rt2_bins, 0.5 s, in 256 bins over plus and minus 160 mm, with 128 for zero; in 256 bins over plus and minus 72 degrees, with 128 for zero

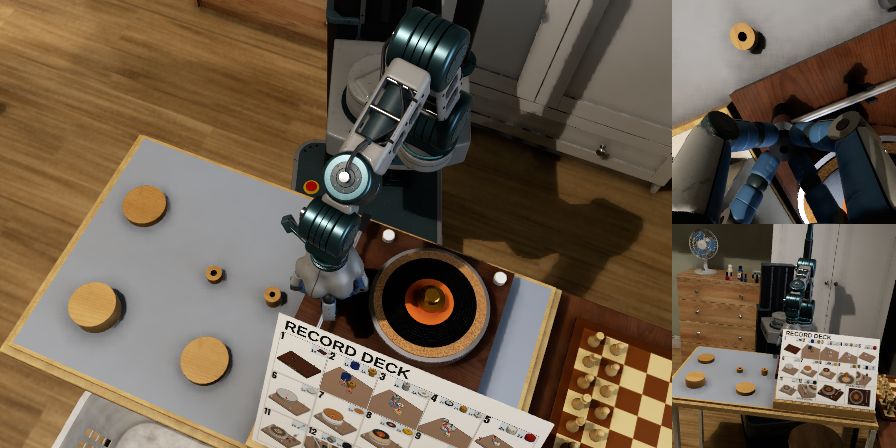R 510 -72 910, 0 1 -100, -5 100 1, 21, tips 0 -20 156, 20 0 156, 0 20 156, -20 0 156. Base. Camera 950 -46 2053, -45 -2 -89, -7 100 1

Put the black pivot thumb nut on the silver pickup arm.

0 129 127 120 128 128 128 245 128 128 128 128 128 128 128 128 128 128 128 128 128 128 128
